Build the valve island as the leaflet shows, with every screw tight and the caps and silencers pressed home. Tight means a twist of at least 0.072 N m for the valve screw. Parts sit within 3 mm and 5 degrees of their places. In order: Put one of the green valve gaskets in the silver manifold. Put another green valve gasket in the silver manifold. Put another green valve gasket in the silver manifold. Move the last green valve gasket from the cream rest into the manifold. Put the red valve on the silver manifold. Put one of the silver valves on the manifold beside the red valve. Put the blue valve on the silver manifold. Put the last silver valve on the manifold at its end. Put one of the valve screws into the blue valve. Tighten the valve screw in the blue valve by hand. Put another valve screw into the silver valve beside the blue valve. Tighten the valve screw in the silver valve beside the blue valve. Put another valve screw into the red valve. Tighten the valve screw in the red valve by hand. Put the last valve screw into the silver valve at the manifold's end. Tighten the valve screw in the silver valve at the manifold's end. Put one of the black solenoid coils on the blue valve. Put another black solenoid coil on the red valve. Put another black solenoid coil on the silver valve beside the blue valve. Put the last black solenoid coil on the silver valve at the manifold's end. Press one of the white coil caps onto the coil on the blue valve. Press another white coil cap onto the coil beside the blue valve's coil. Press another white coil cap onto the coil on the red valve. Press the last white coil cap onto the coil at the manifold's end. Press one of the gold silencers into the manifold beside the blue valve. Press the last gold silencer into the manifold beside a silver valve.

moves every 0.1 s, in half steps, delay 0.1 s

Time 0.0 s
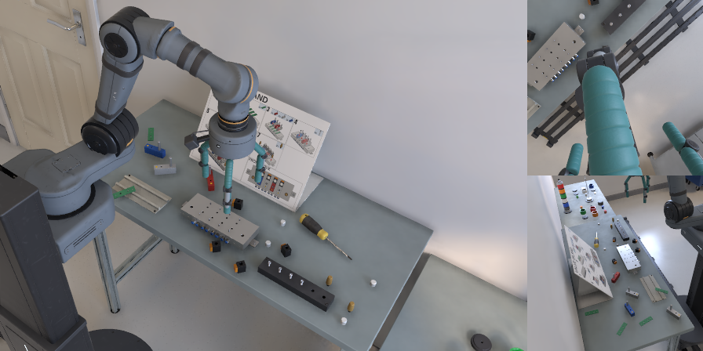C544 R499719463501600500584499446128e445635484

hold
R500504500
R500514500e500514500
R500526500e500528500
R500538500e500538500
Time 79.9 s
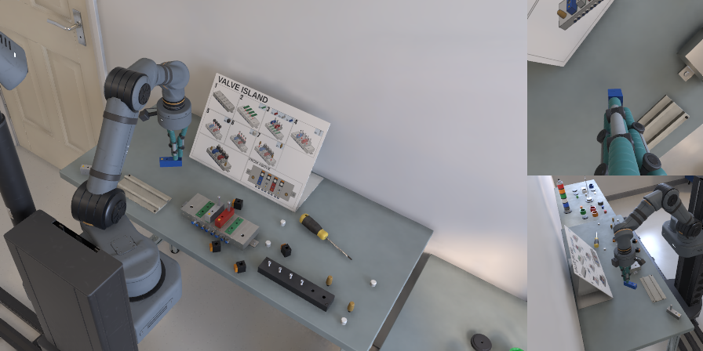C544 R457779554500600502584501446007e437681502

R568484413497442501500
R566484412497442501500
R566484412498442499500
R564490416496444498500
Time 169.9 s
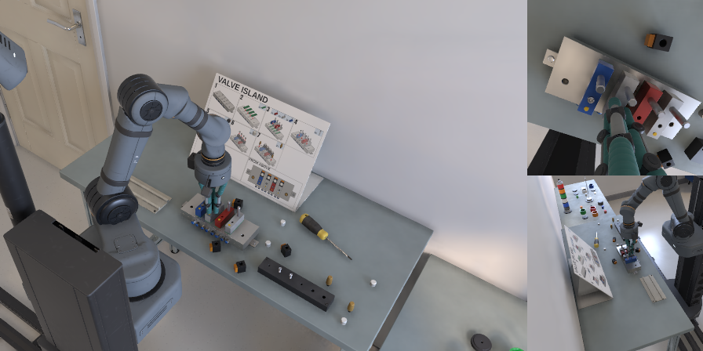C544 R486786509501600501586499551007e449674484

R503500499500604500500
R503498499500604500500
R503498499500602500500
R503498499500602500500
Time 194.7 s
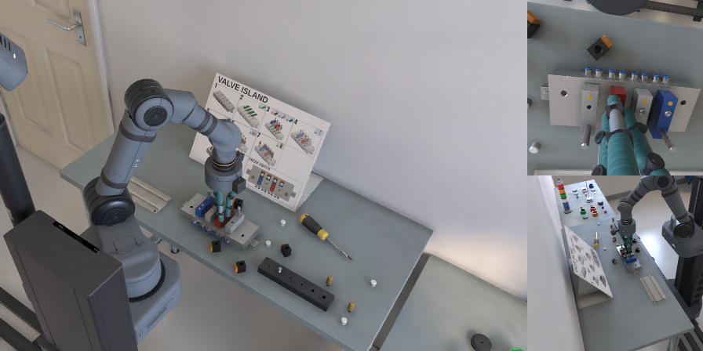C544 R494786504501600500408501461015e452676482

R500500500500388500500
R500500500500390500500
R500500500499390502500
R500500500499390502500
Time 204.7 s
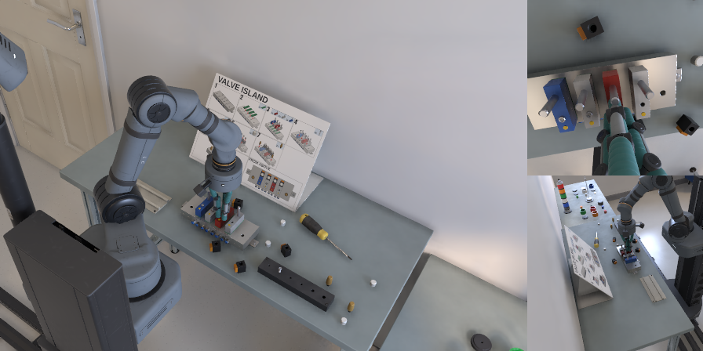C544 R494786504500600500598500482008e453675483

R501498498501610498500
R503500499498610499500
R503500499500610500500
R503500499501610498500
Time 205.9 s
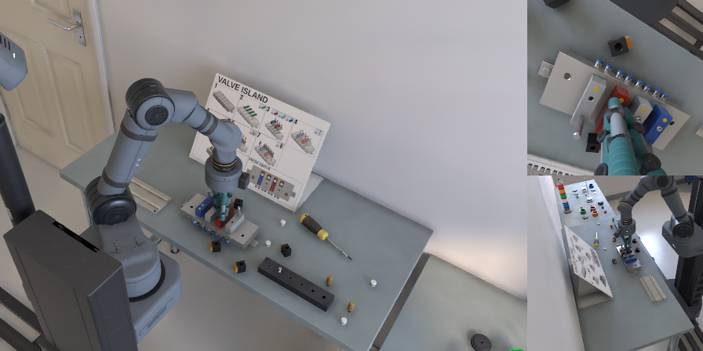C544 R494786504500600500410500456007e453675483

R503500499499612497500
R503500499499612497500e492504499
R503500499500610500500
R503500499500610500500
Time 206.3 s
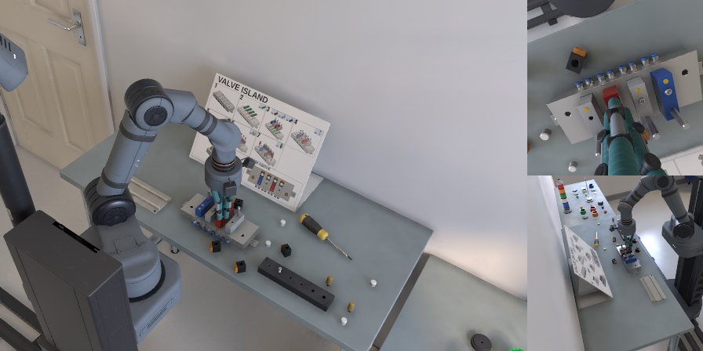C544 R494786504501600500407500537007e452676482

R503500499500606500500
R503500499500586500500
R503500499500560500510
R503500499500512500507
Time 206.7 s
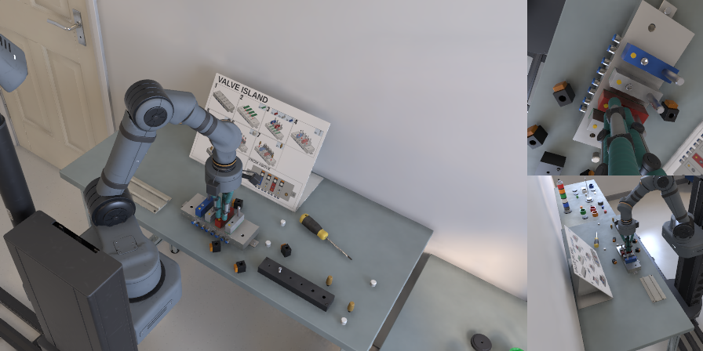C544 R494786504500600501444500583007e452676482

R501500498498464499500
R498500499498424499500
R499500502500398500500
R499500502500390500500
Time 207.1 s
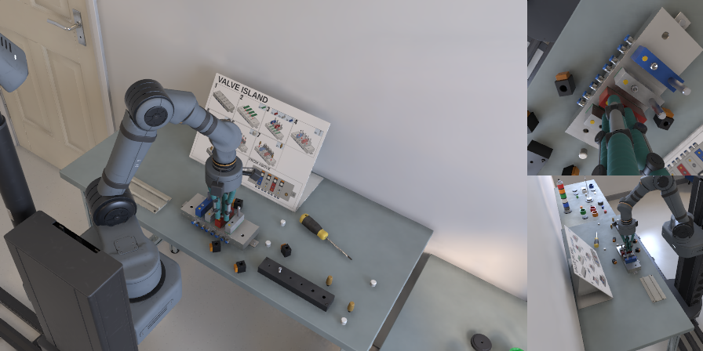C544 R494786504501600500420501560014e452676482

R500500500500390500500
R500500500500390500500
R500500500500390500500
R500500500500388500500
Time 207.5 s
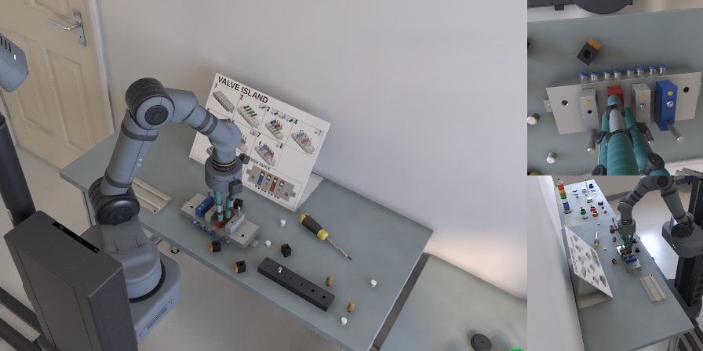C544 R494786504501600500404501471014e453675483

R500500500500388500500e496506498
R500500500499390502500
R498500499500390500500
R500500500500390500500
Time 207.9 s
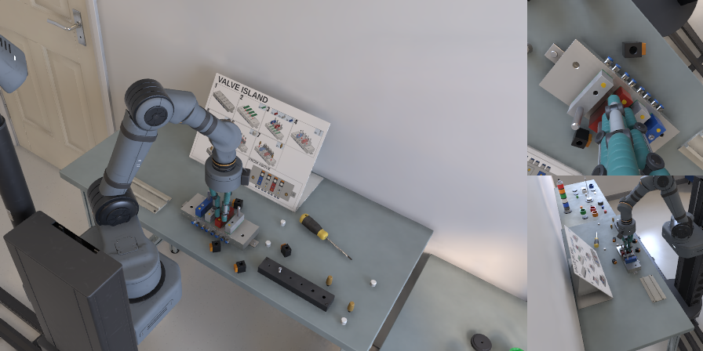C544 R494786504501600500448501414014e452676482

R500500500500390500500
R500500500500390500500
R500500500500390500500
R500500500498390499500
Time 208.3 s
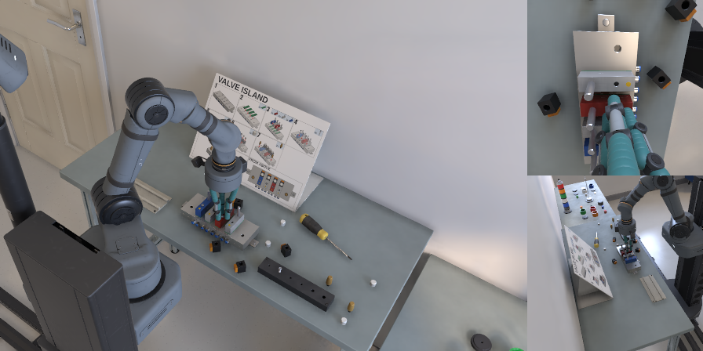C544 R494786504501600501529500404014e453675482

R500500500498388499500
R500500500499388502500e499504502
R500500500499390502500
R499500497500390500500
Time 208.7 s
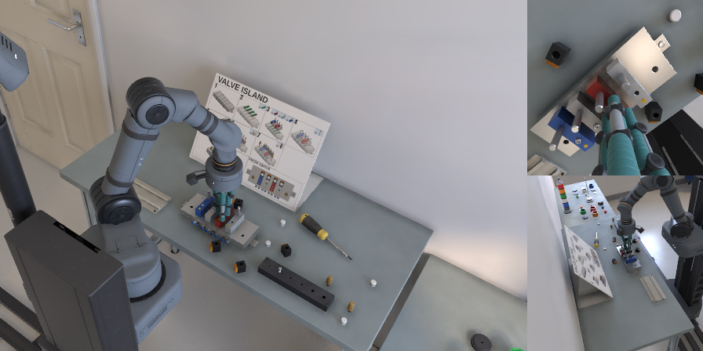C544 R494786504501600500590500457014e453675483

R502502501500390500500
R502500501498390499500
R500500500498390499500
R498500499500388500500
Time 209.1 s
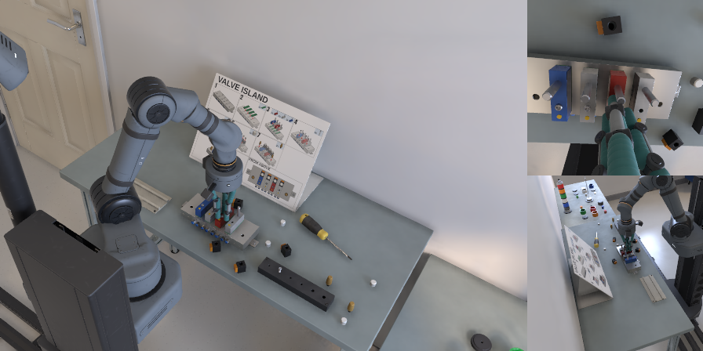C544 R494786504501600500593499538014e453674483

R500500500500388500500
R500500500500390500500
R500500500500394500500
R500500500500412500500
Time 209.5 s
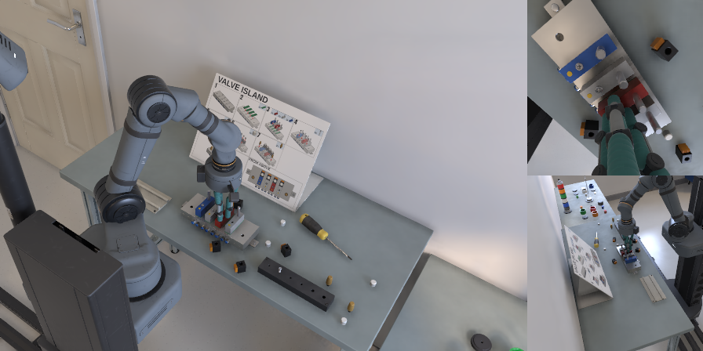C544 R494786504501600501534499594014e454674483

R500500500498438499500
R500500500500466500500
hold
hold
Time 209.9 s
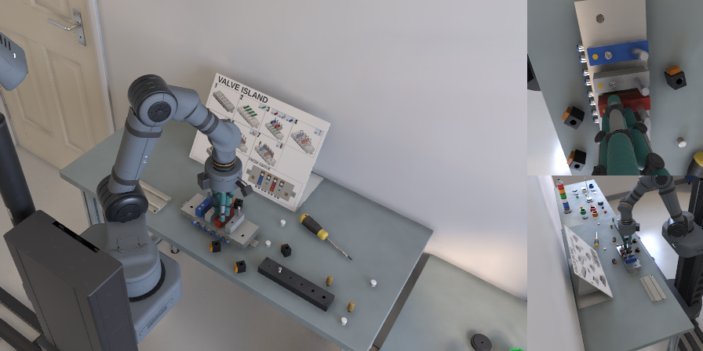C544 R494786504501600501495499600014e454673483

hold
R500500500500522500486
R500500500500548500500
R500500500500574500500
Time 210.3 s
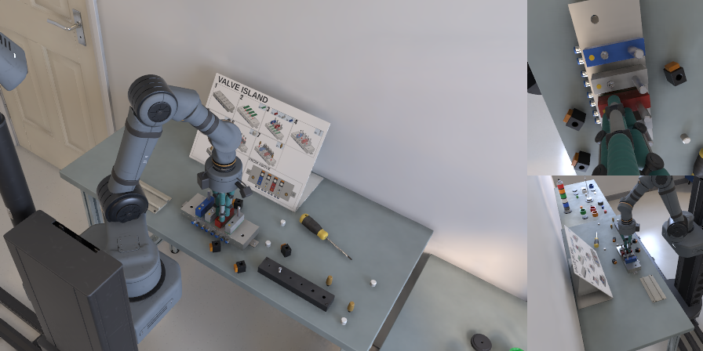C544 R494786504501600501507499600011e454673483

R503500499500592500500e494510500
R503500499500600500500
R503500499500602500500
R503500499500604500500
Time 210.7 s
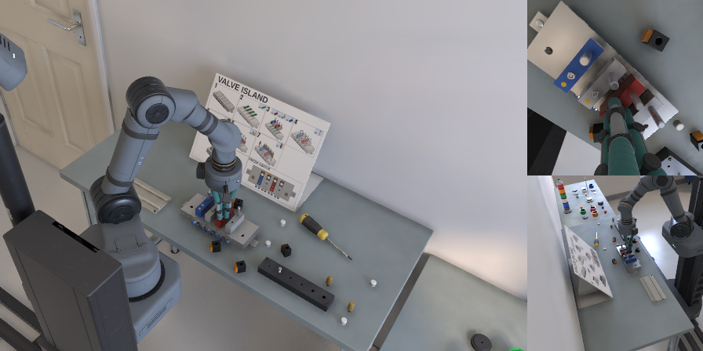C544 R494786504501600500568499573008e453674483

R503498499500604500500
R503498499500602500500
R503498499500602500500
R503498499501604498500
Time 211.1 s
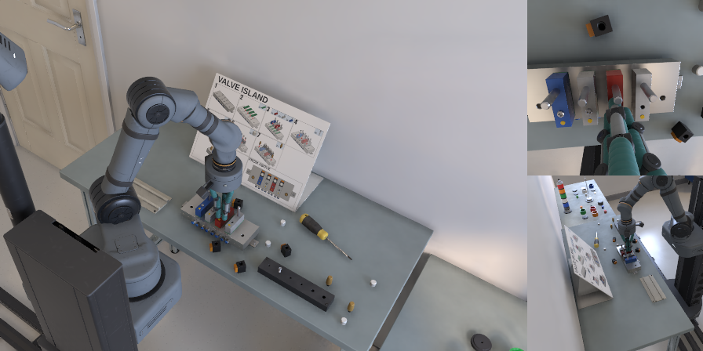C544 R494786504500600500600500504007e453675483

R503498499501604498500
R503498499500602500500
R503498499500602500500
R503498499500604500500
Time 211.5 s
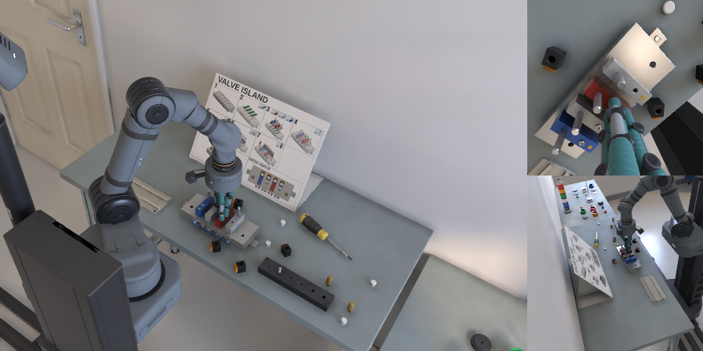C544 R494786504500600500574500433007e453675483

R503498499500604500500
R503498499500602500500
R503498499501602498500
R503498499501604498500
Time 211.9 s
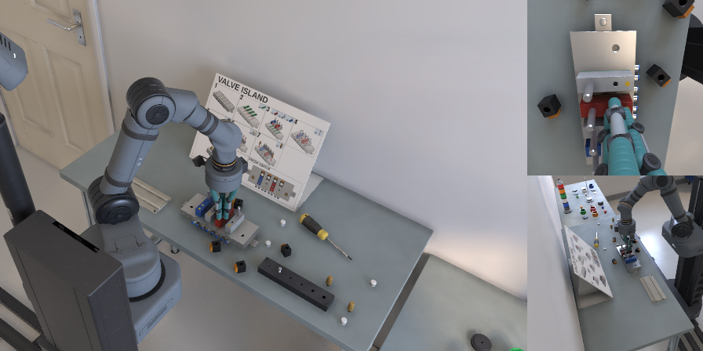C544 R494786504501600501496501400007e453675483

R503498499500604500500
R503498499500604500500e496506500
R503498499500598500500
R503498499501574498500
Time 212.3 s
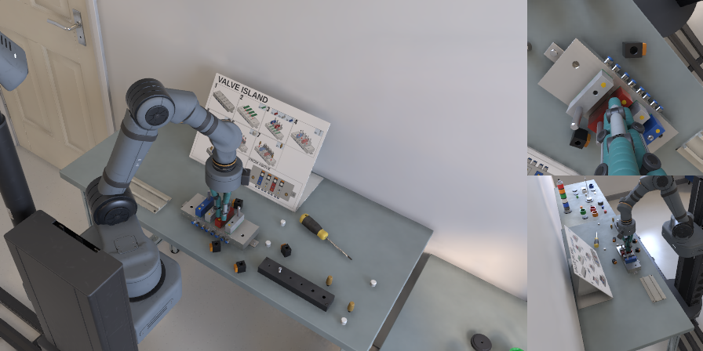C544 R494786504500600500434500425007e453675483

R503498499501550498500
R500500500500484500500
hold
hold
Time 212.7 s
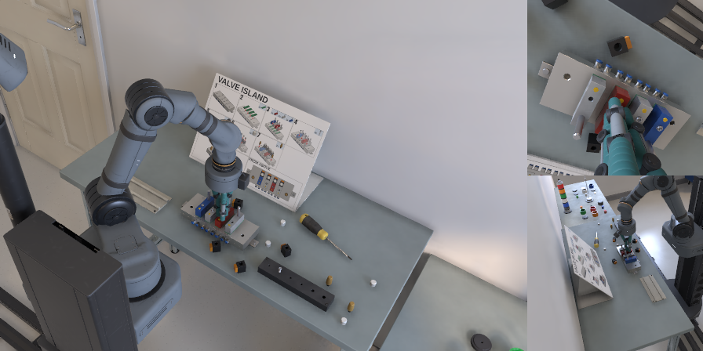C544 R494786504500600500424501435007e452676482

hold
hold
R502500501500546500500
R500500500500592500500
R500500500500610500500
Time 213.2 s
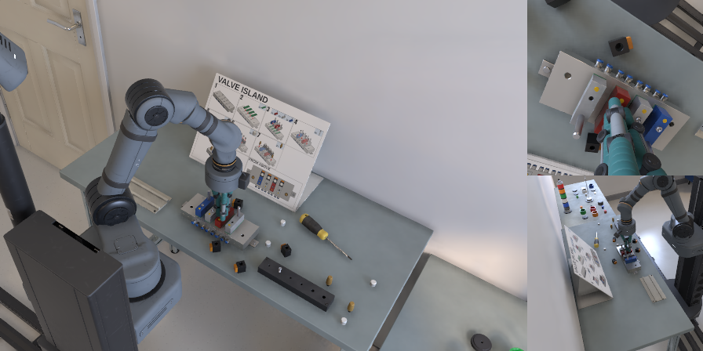C544 R494786504500600500417500445007e453676483

R500500500500610500500
R500500500500610500500
R500500500500604500500
R500500500500566500500
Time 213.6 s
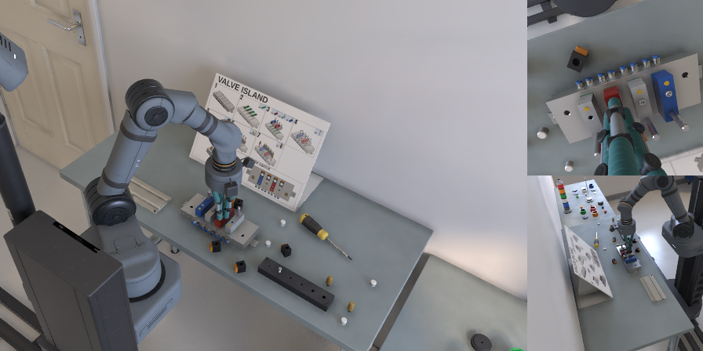C544 R494786504500600501403500523008e452676482

hold
hold
hold
R502500501500500500510
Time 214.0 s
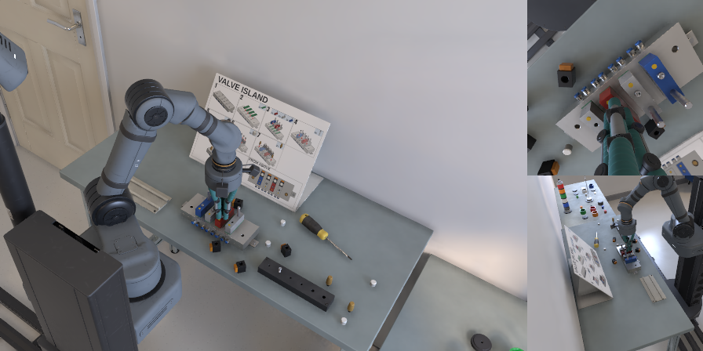C544 R494786504501600501414500550007e452676482

R502500501500500500508
hold
hold
hold
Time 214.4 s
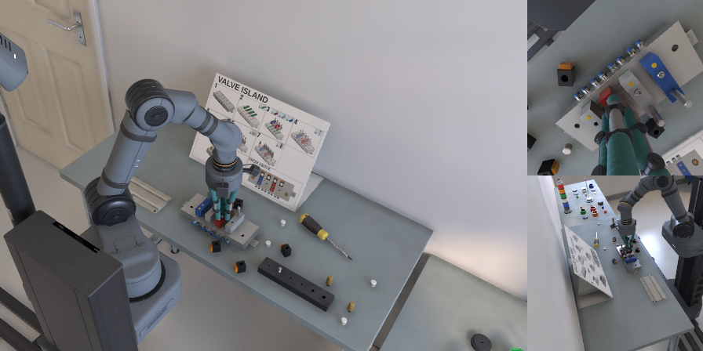C544 R494786504501600501414500550015e453676482

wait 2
R498484499
R501464498500498500500
R510444491500488500500
R521436480500476500504
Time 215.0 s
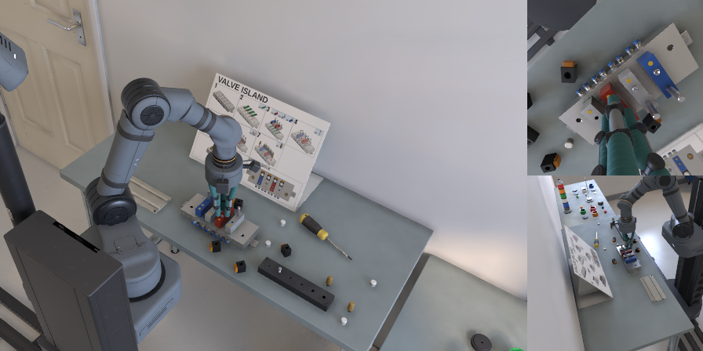C544 R494781503501600501413500549016e451675481

R534456469499452502500
R544484460499432502500
R550502456500422500500
R551508454500420500500
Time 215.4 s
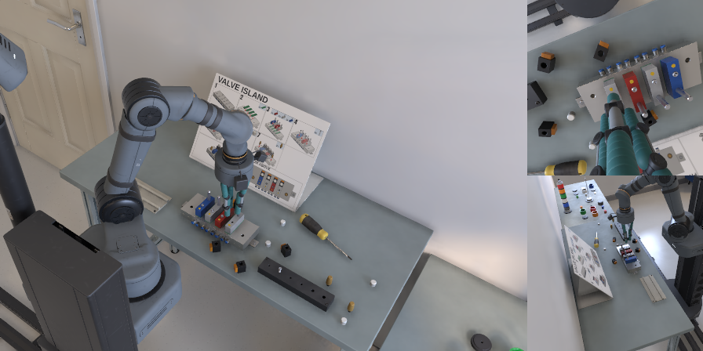C544 R502773496500600501401500511020e451673479

R549510453498420499500
R548510455498422499500
R548510457501422498500
R546512456501422498500e538514487
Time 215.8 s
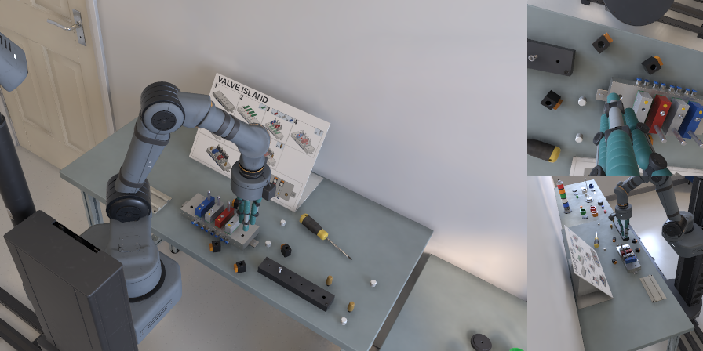C544 R513775486500600500411500453019e460673477

R547512454500420500500e540518486
R548510455500420500500
R548510457501422498500
R548512455499422497500
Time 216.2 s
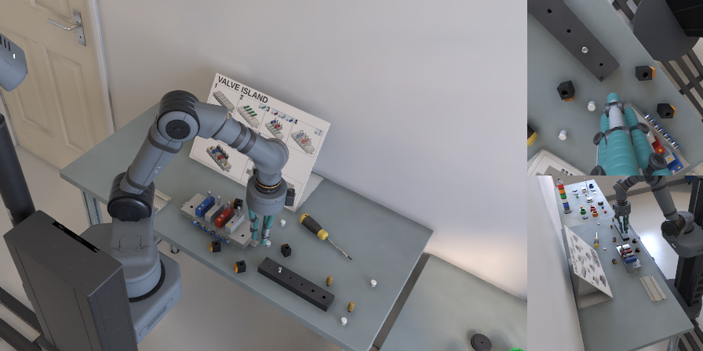C544 R523778476500600501453501412020e470676474

R546514456499422497500
R543518459500424500500
R538524464500432500500
R532528470501446498500
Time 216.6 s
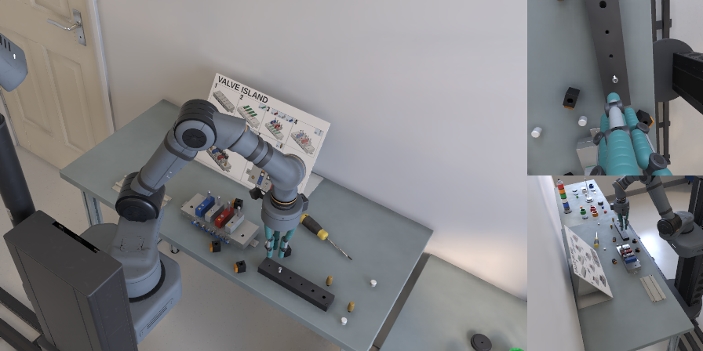C544 R533781467500600500508500400020e480679471

R520528482501468498500
R507524492498486499500
R503514497498494499500
hold
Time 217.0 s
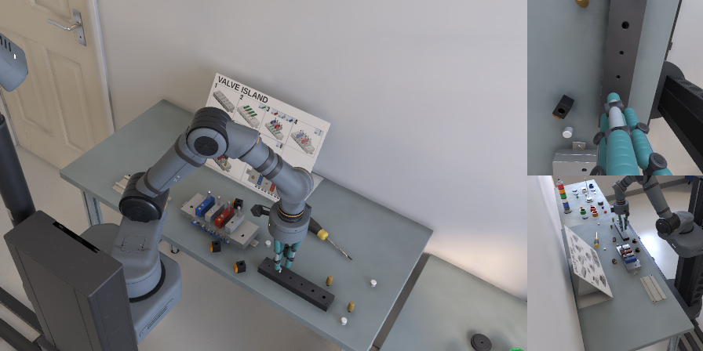C544 R537787464500600500530500405020e487682469

hold
hold
R498512499
R496524498
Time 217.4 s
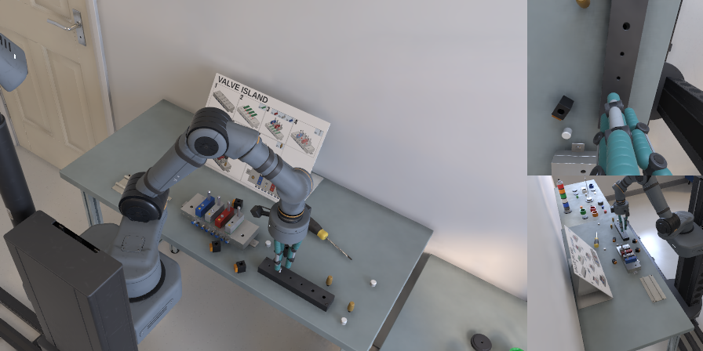C544 R537787463500600500530500405020e487682469

R498524499
R500518500
R500512500
hold
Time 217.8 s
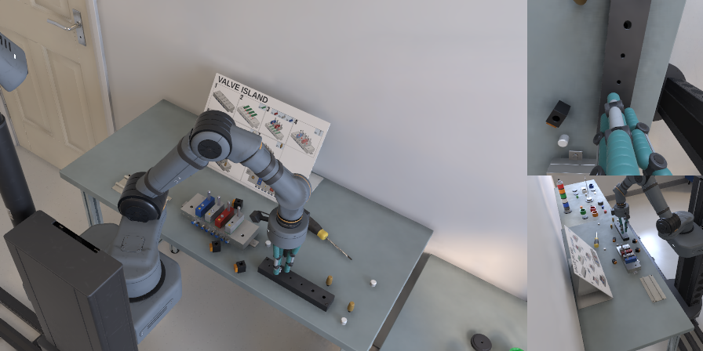C544 R536792463500600500530500405020e489684468

hold
R500498500498500499487
hold
R499500502
